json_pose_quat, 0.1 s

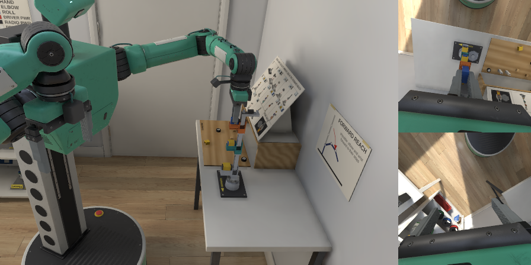R 399 -360 524, 1 -1 -100, 0 100 -1, 110. L 583 259 342, 0 0 -100, -44 90 0, 13. Base. Camera 821 -742 903, -30 79 -53, 92 39 6
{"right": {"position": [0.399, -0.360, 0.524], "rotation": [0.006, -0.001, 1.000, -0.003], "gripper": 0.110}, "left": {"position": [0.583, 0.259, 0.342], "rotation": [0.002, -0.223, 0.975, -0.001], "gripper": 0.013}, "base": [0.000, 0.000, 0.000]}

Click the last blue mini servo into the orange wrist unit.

{"left": {"position": [0.583, 0.259, 0.341], "rotation": [0.002, -0.224, 0.975, 0.000], "gripper": 0.000}}
